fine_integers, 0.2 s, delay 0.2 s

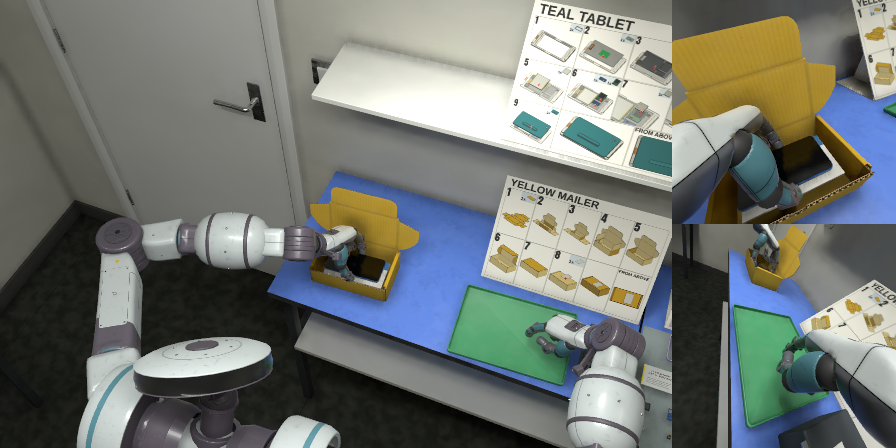R 659 -629 852, 0 0 -100, 65 76 0, 0, tips 44 96 117, 40 137 149, 7 50 80. L 768 -68 852, 1 -34 -94, -100 8 -3, 45, tips 24 -13 153, 21 -102 154, 8 -56 78. Base. Camera -277 -493 2487, 56 25 -79, 34 -94 -6
65945,-62912,85184,10803,29498,7,0,4386,9607,11716,4034,13663,14947,744,5021,8007,76771,-6772,85167,19569,-21273,3760,4547,2371,-1276,15320,2083,-10175,15437,841,-5552,7822,0,0,0

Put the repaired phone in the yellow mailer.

65973,-62912,85166,10821,29487,33,0,4377,9604,11711,4029,13663,14951,743,5023,7997,76790,-6798,85001,19583,-21294,3797,4712,2369,-1170,15319,2077,-10281,15435,839,-5554,7812,-1,-12,-3
